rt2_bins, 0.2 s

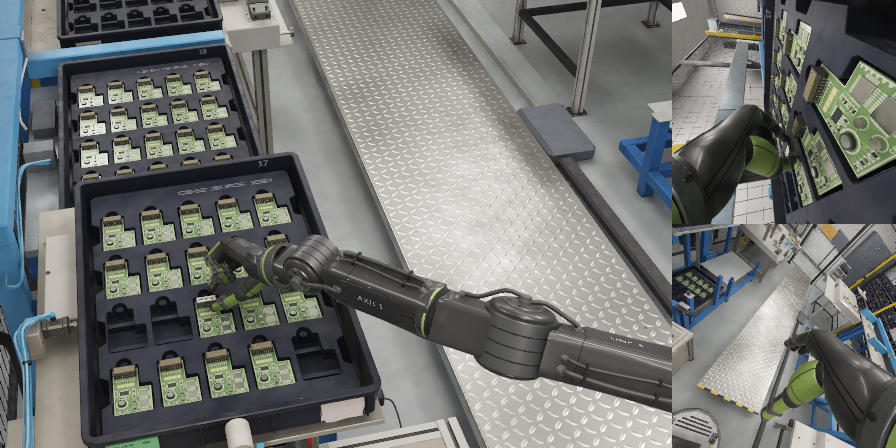R 361 22 268, 0 0 -100, 100 0 0, 96, tips 15 -12 123, 21 106 124, 4 106 125, -13 107 122, -28 104 102. L 509 845 48, 8 72 -69, -99 0 -12, 11, tips 15 -28 125, 15 -66 125, 7 -43 74, -10 -40 66, -21 -39 59. Camera -582 899 1018, 77 -17 -61, -23 -97 -1

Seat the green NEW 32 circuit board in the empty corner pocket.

0 128 128 128 128 128 128 0 128 128 128 128 128 128 128 128 128 128 128 128 128 128 128 127 128 127 128 128 128 225 128 128 128 128 128 128 128 128 128 128 128 128 128 128 128
